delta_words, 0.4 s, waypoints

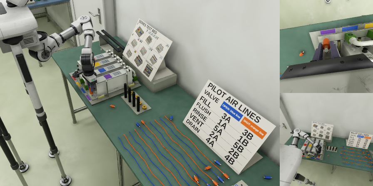R -311 999 1250, 0 100 1, -61 0 79, 23. Base. Camera 1082, 0 64 77, 100 -1 0

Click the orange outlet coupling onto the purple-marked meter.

R right 1 down 17 tipnear 1 close 23 B500500500
